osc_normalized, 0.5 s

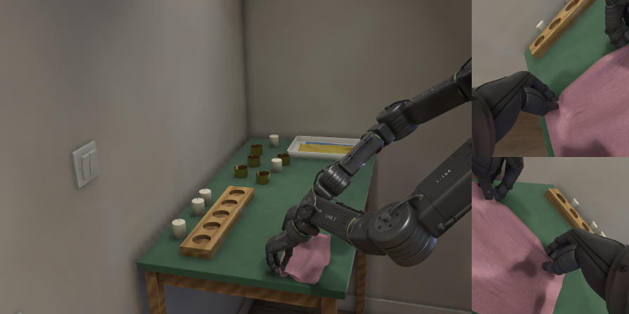R 551 -47 13, 3 0 -100, 99 16 3, 14, tips 11 30 105, 18 58 107, 3 55 106, -11 53 103, -25 78 91. L 562 110 13, 0 0 -100, -100 1 0, 0, tips 13 -33 105, 19 -44 106, 8 -44 106, -10 -38 102, -23 -40 92. Base. Camera 273 1240 749, 31 -89 -35, -95 -31 -5

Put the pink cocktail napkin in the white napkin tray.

[-0.003, 0.000, 0.001, 0.000, 0.000, 0.000, 1.00, 0.005, 0.017, 0.001, -0.002, -0.041, -0.001, 0.000, 0.007, 0.000, 0.000, -0.019, 0.000, 0.008, -0.018, 0.002, 0.000, 0.000, 0.000, 0.000, 0.000, 0.000, 1.00, 0.000, 0.000, 0.000, 0.000, 0.000, 0.000, 0.000, 0.000, 0.000, 0.000, 0.000, 0.000, 0.000, 0.000, 0.000, 0.000, 0.000, 0.000]
